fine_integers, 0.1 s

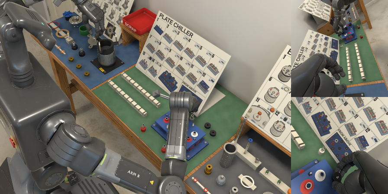R 519 -192 77, 0 -1 -100, 90 44 0, 16, tips 15 31 124, 24 63 125, 6 60 125, -10 43 56, -22 42 51. L 402 264 264, 0 0 -100, -39 92 0, 14, tips 15 -32 124, 24 -61 126, 6 -61 125, -10 -40 66, -22 -40 59. Base. Camera -105 -747 1103, 41 53 -75, 79 -61 0
51949,-19241,7681,16650,26593,-60,1592,1521,3074,12393,2407,6311,12465,628,6021,12493,-1047,4288,5590,-2207,4171,5081,40237,26439,26396,6225,-30768,27,1397,1472,-3227,12421,2417,-6108,12560,626,-6140,12502,-967,-3991,6595,-2181,-3958,5917,0,0,0

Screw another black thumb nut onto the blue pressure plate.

51952,-19160,7774,19020,24966,-77,123,2139,6146,11088,2194,4958,11973,576,4617,11789,-1070,4316,5583,-2155,4135,5144,40240,26462,26389,6227,-30769,37,1394,1470,-3238,12421,2410,-6088,12547,619,-6084,12498,-970,-3983,6595,-2169,-3959,5924,2,6,-1
